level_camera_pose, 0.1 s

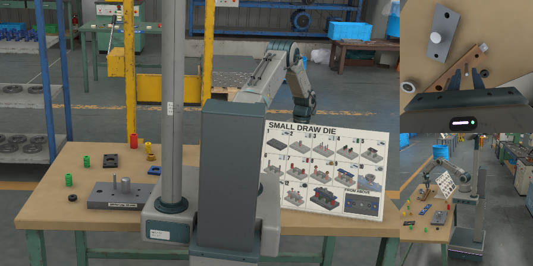R 423 727 1678, 0 100 0, 80 0 -60, 26. Base. Camera 809, 1 37 93, 100 -3 0
R606682669500600500580500440026 B500500500

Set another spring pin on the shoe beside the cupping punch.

R606684670500600500580500440026
